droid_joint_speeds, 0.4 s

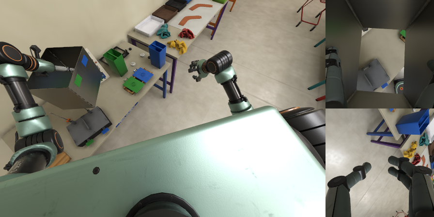R joints 2 33 125 27 -87 18, 520 -329 411, 57 0 -82, 82 0 57, 32, tips 0 -25 146, 12 24 147, -12 24 146. L joints 36 27 89 30 -94 79, 659 385 475, 51 -6 -86, -18 -98 -4, 126, tips 0 93 131, 12 -83 143, -12 -83 144. Torso joints 943. Base. Camera 114 -15 922, 40 -12 -91, -27 -96 0

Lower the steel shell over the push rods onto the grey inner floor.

[0.00, 0.00, 0.00, 0.00, 0.00, 0.00, 0.75, 0.000, 0.000, 0.000, 0.000, 0.000, 0.000, 0.000, 0.000, 0.000, -0.15, 0.43, -0.01, 0.69, 0.09, -0.49, 0.00, 0.000, 0.000, 0.000, 0.000, 0.000, 0.000, 0.000, 0.000, 0.000, 0.000, 0.000, 0.000, 0.000]
